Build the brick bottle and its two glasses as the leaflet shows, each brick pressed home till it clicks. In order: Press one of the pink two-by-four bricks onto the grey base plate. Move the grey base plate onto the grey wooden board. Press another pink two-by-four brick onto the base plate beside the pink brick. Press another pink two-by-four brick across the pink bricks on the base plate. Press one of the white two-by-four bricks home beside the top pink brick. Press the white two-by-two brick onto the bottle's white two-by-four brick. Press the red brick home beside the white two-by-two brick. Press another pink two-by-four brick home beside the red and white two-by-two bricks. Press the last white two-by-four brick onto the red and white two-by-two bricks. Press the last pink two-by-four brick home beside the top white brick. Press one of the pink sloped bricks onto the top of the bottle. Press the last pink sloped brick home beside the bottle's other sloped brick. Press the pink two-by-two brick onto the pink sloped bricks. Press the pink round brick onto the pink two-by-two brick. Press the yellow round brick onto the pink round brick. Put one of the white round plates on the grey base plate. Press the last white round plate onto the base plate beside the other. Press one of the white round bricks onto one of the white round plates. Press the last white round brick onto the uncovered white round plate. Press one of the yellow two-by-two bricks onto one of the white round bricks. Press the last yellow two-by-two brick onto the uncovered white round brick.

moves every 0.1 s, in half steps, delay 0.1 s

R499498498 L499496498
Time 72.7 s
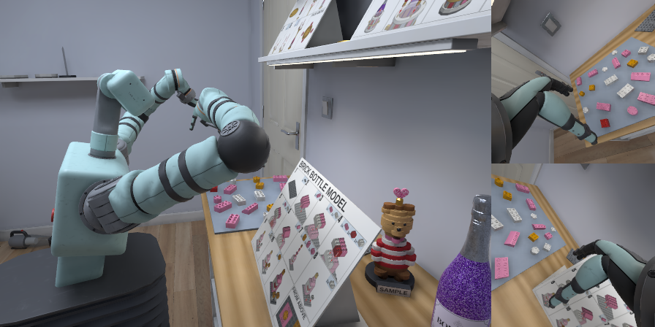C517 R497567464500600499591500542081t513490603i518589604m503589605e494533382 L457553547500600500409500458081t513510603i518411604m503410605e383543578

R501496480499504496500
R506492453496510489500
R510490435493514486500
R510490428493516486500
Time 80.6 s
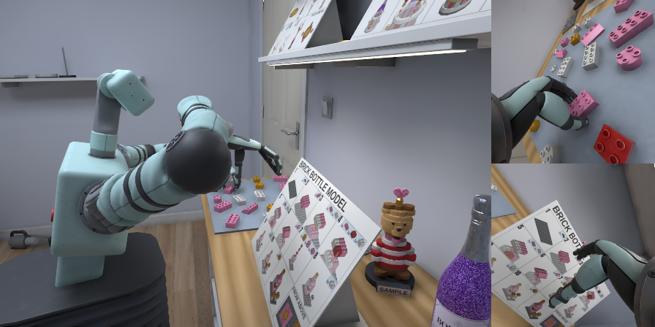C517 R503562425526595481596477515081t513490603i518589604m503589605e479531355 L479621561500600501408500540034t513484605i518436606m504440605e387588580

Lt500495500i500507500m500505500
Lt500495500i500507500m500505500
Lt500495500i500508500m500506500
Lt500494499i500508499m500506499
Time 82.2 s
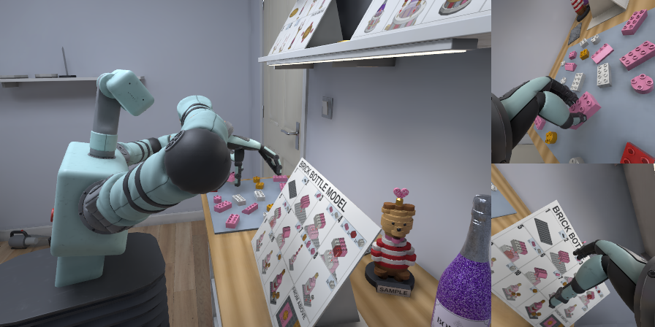C517 R503562425526595481596477515081t513490603i518589604m503589605e479531355 L486604555499600501411499545019t513479604i518448606m504447606e398580580

L555486457499516498500
L554490455499516498500
L553492453500516500500
L556492454500518500500
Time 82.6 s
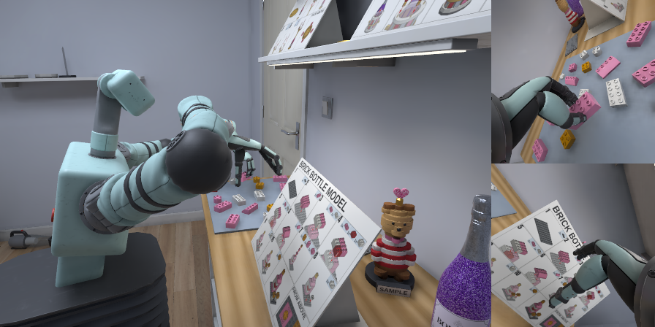C517 R503562425526595481596477515081t513490603i518589604m503589605e479531355 L498602545499600500417499556019t513479604i517448606m504447606e413581574

L558494454499518498500
L555494453499516498500
L546496458499514498500
L533496469501510497500
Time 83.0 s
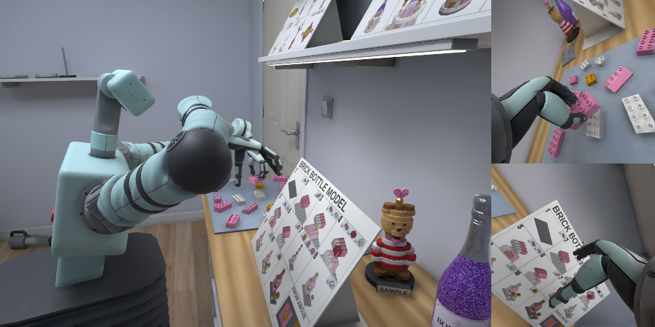C517 R503562425526595481596477515081t513490603i518589604m503589605e479531355 L511601535499600500425499567019t513479604i517448606m504447606e427580566

L519498481501506497500
L505498492
L499498498
hold
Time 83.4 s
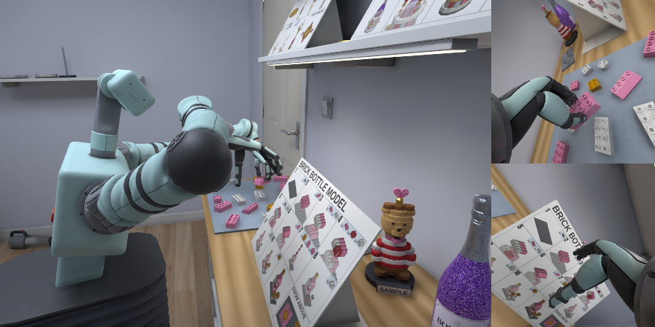C517 R503562425526595481596477515081t513490603i518589604m503589605e479531355 L513601533500600500427500569019t513479604i517448606m504447606e430580563

hold
hold
hold
L496496501
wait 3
L496498501
L493498505 B500500498
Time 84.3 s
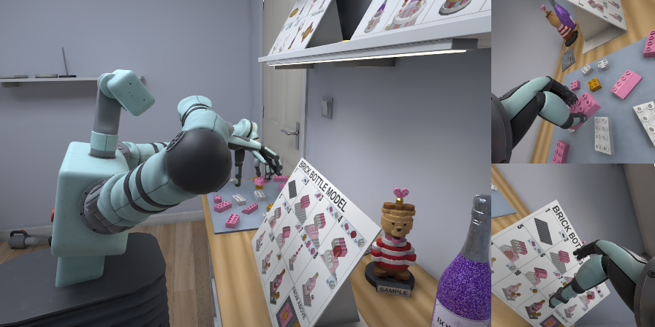C517 R503562425526595481596477515081t513490603i518589604m503589605e479531355 L513601533500600500427500568019t513479604i517448606m504447606e430580563

L490496508500498500500 B500500495
L488496513500496500500 B500500493
L485496518500496500500 B500500491
L482496521500496500500 B500500488
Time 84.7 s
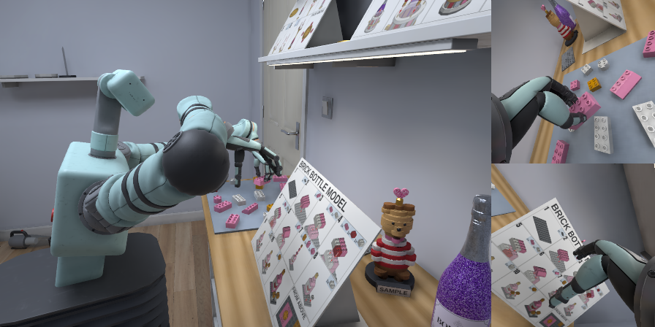C517 R503562423526595481596477514081t513490603i518589604m503589605e477531353 L513601533500600500427500568019t513479604i517448606m504447606e430581565

L479498525500494500500 B500500486
L478498527500494500500 B500500484
L475496530500494500500 B500500482
L474496533500492500500 B500500480
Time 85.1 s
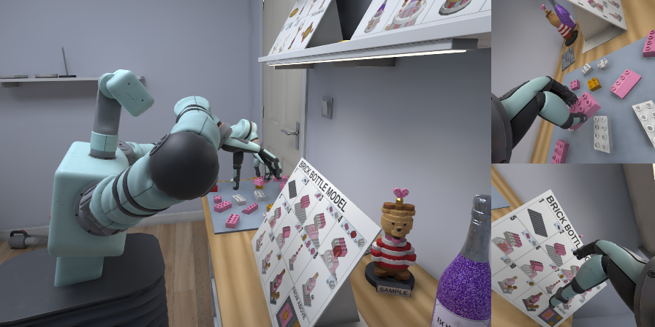C517 R502562418525595480597477509081t513490603i518589604m503589605e472531349 L513601533500600500427500569019t513479604i517448606m504447606e430581566

L471496538500492500500 B500500479
L469498539501492502500 B500500479
L469498539501492502500 B500500478
L469496539500490500500 B500500477
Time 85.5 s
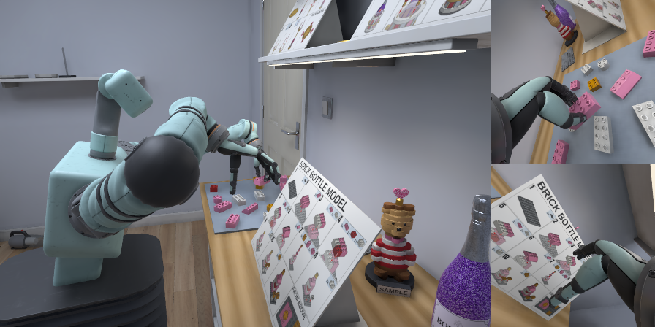C517 R500562410523595478597477503081t513490603i518589604m503589605e466531343 L513601533500600500427499569019t513479604i517448606m504447606e431581569

L467496539500490500500 B500500477
L468498541498492501500 B500500477
L469498539498492501500 B500500477
L471496538500492500500 B500500478
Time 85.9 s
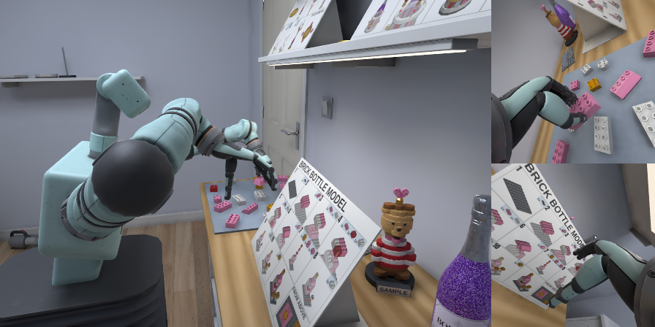C517 R497562402522595477597477496081t513490603i518589604m503589605e459531337 L513601533500600499427500569019t513479604i517448606m504447606e432580571

L471496538501492502500 B500500479
L472496534501492502500 B500500480
L475496530500492500500e473504514 B500500481
L477498530500494500500 B500500483
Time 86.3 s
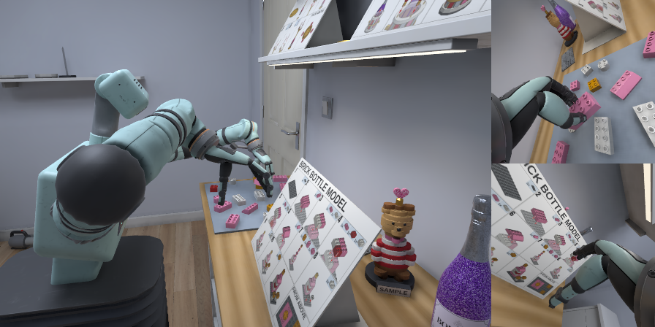C517 R495562395520595475597477490081t513490603i518589604m503589605e452531333 L513601533499600500427500569019t513479604i517448606m504447606e432579572

L480498526500494500500 B500500485
L482496521t507459479i499528485 B500500488
L485498516501496502500 B500500490
L488498513 B500500492
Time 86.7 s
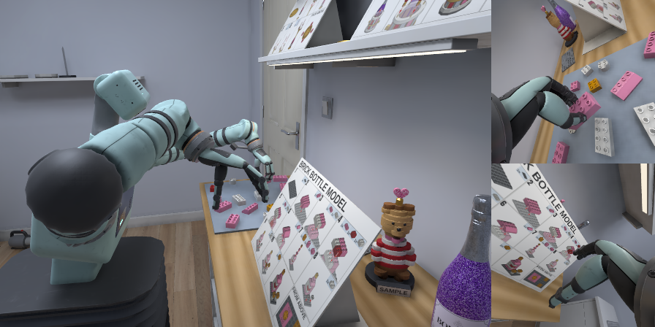C517 R493562390519595474596477486081t513490603i518589604m503589605e449532331 L513601533500600500428500569019t513479604i517448606m504447606e432579572

L493496509500498500500 B500500494
L496496506
hold
hold
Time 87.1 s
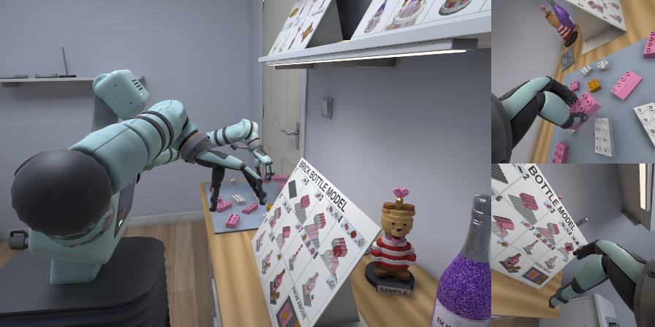C517 R492562388519595474596477484081t513490603i518589604m503589605e447532329 L514601533499600500428500569019t514479605i518448606m504447606e432578572

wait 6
L496496501 B500500499
L494496506500498500500 B500500497
L488496513500496500500 B500500493
L483498519500496500500 B500500489
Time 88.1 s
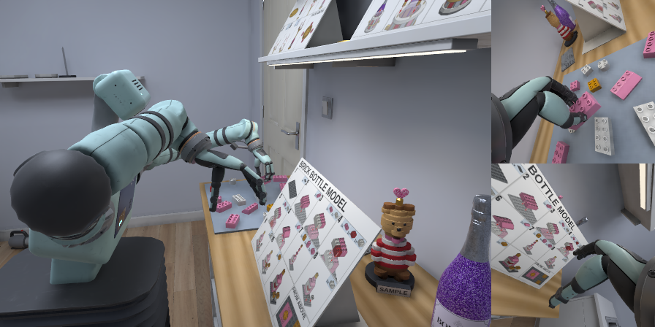C517 R491562388519595474596477484081t513490603i518589604m503589605e446532329 L514601533499600500427500569019t514479605i518448606m504447606e432578573

L479496525500494500500 B500500486
L475496530500494500500 B500500483
L472496534500492500500 B500500480
L472496535500492500500 B500500479
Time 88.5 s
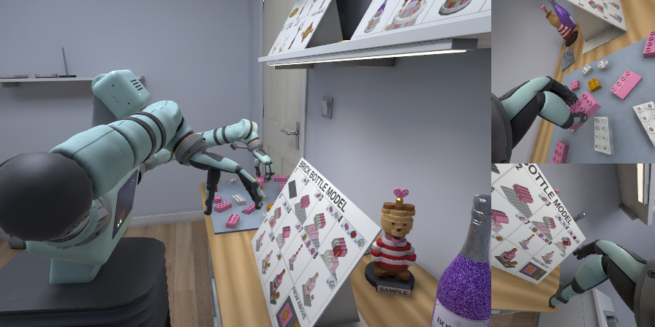C517 R489562383517595473595477479081t513490603i518589604m503589605e440532326 L513601533499600499427500569019t514479605i518448606m504447606e431575573

L472498535500492500500t505459479 B500500479
L472498535501492502500 B500500480
L474496533503494501500 B500500482
L476496528502494499500 B500500484
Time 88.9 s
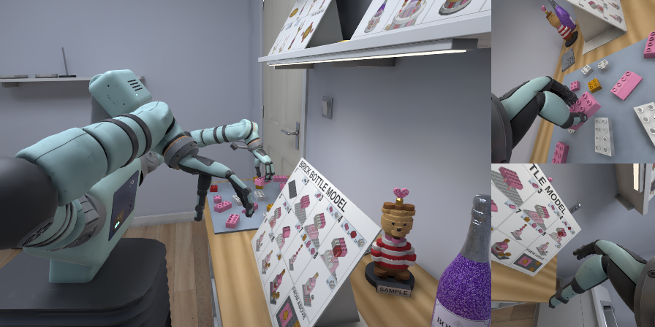C517 R485562376516595472594477474081t513490603i518589604m503589605e433532322 L514601533499600500428500569019t514479605i518448606m504447606e431571573

L480498522500494500500 B500500486
L486498516 B500500490
L491496510500498500500 B500500494
hold
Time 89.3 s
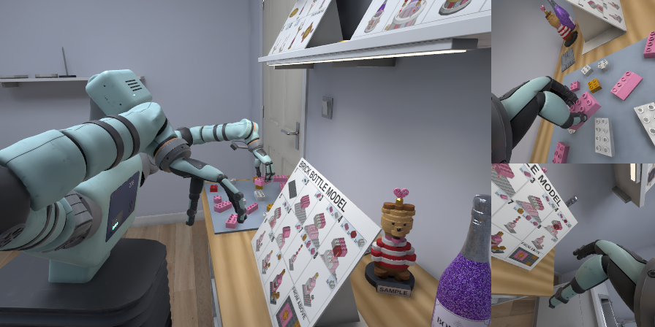C517 R482562372515595472593477470081t513490603i518589604m503589605e429532321 L514601532499600500428500569019t514479605i518448606m504447606e430568573

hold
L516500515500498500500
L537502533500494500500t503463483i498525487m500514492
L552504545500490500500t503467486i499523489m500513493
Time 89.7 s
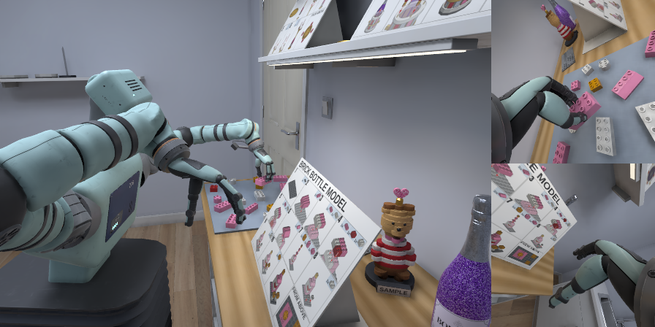C517 R482562372515595471592477470081t513490603i518589604m503589605e429532321 L517602535499600499427500568019t514479605i518448606m504447606e433570572

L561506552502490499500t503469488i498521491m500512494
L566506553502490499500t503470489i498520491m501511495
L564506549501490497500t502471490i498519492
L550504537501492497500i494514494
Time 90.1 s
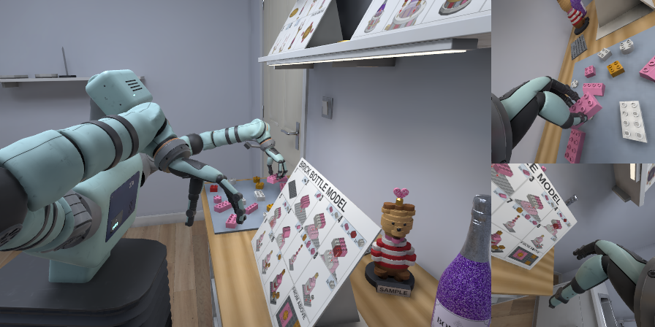C517 R482562372515595471592477470081t513490603i518589604m503589605e429532321 L531604546499600499422500563020t513481605i525451605m503446606e445576567

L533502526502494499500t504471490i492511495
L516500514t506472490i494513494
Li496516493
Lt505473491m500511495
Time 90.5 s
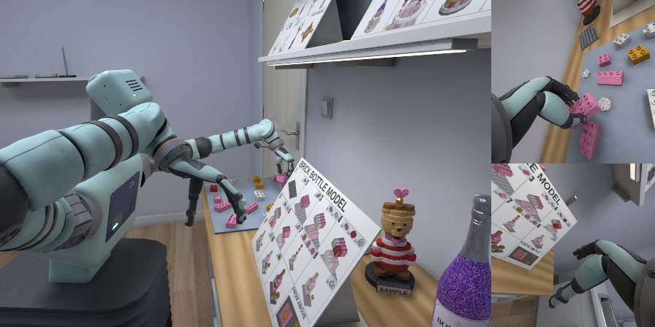C517 R482562372515595471592477470081t513490603i518589604m503589605e429532321 L537605551499600499420499560020t513480605i520448606m503447605e450577565

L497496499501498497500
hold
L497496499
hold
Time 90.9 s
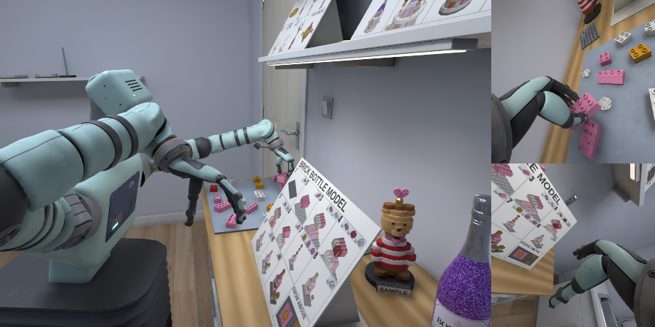C517 R482562372515595471592477470081t513490603i518589604m503589605e429532321 L537605551500600500420500559020t515480605i520448606m502447605e449577565

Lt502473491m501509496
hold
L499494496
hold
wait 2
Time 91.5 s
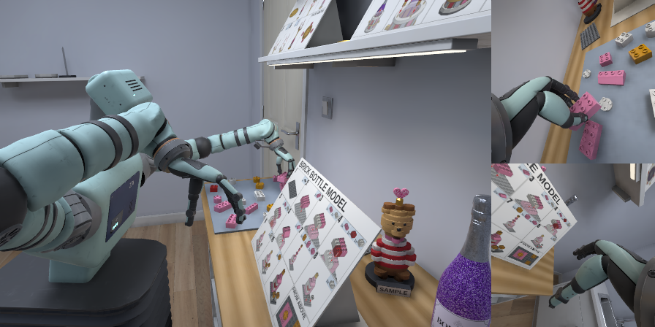C517 R482562372515595471592477470081t513490603i518589604m503589605e429532321 L537604551500600500420500559020t515480605i520448606m502447605e449577565

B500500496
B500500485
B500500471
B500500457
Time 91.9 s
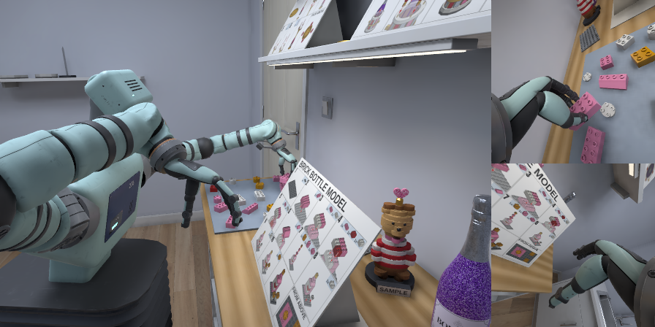C517 R479562368513595471591477466081t513490603i518589604m503589605e423531319 L542605544500600500422500563020t515480605i520448606m502447605e455577562

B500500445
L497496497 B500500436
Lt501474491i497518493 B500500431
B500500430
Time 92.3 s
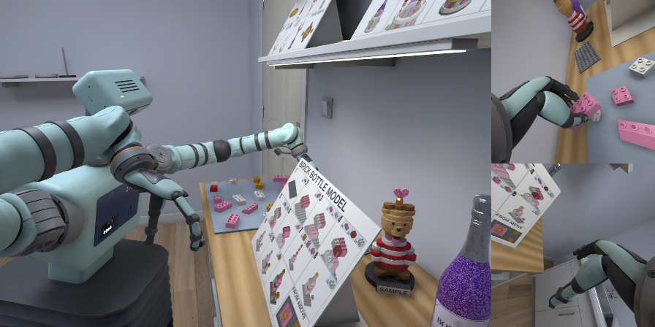C517 R463562351508595469583477449081t513490603i518589604m503589605e399532313 L558605512500600500436500576020t514480605i520448606m502447605e476577546

B500500432
B500500438
B500500447
B500500459
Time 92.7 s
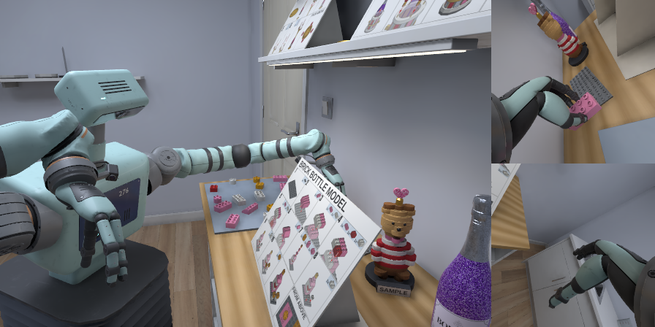C517 R444562337502595468572477435081t513490603i518589604m503589605e374532312 L568605478500600500451500587020t513481605i521449606m503447605e494577526

B500500474
B500500489
hold
hold
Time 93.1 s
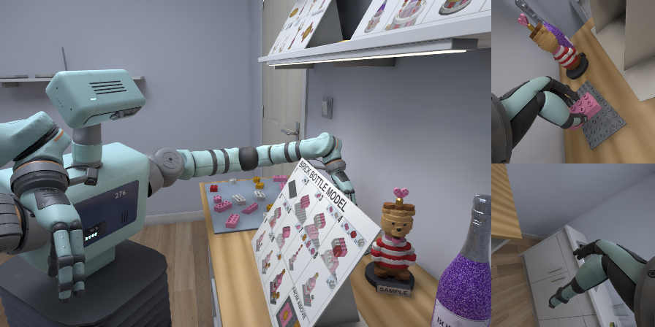C517 R439562334500595468569477431081t513490603i518589604m503589605e368532313 L570605469500600500455500589020t513481605i521449606m503447605e497577521

hold
hold
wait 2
Lt503473491i496518492
hold
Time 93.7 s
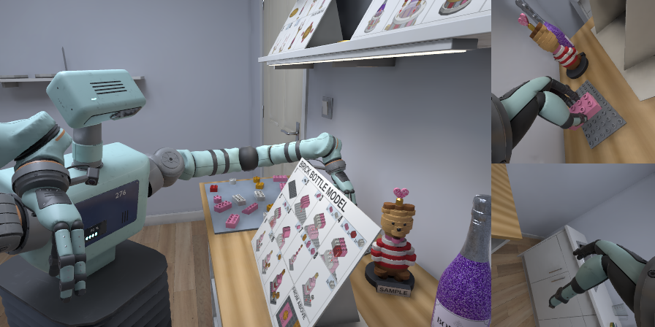C517 R439562334500595468569477431081t513490603i518589604m503589605e368532313 L570605469500600500455500589020t513481605i521449606m503447605e497577521

hold
hold
L505502490498500501500
L513510478
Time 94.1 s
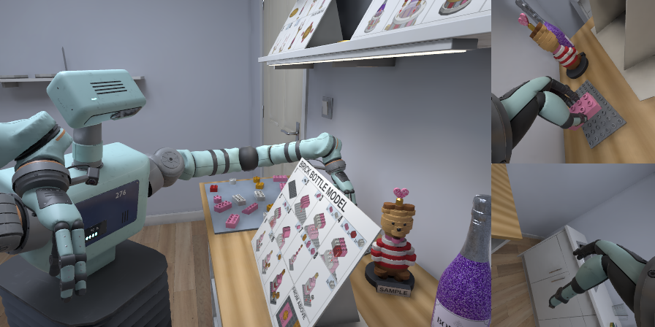C517 R439562334500595468569477431081t513490603i518589604m503589605e368531313 L570605469500600500455500589020t513481605i520449606m503447605e498578520

L518516472496500501500
L520518467494500500500
L522518467494500500500
L520522467496502499500
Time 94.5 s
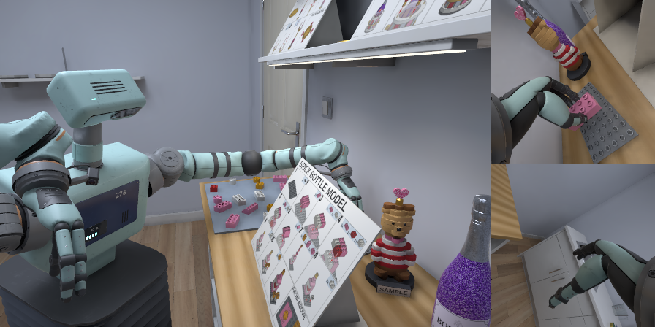C517 R439562334500595468569477431081t513490603i518589604m503589605e368532313 L575609462498600496455503589020t513481605i520449606m503447605e502581512

L514528474496500499500
L508532482
L504526492
L499516498t504473491i496519491m502509496
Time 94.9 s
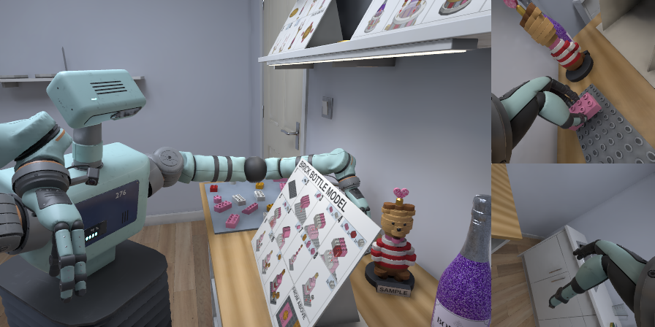C517 R439562334500595468569477431081t513490603i518589604m503589605e368532313 L578616457498600493456505589020t513481605i520449606m503447605e503585507

L496508499
hold
Lt501473491i503516494m500507497
hold
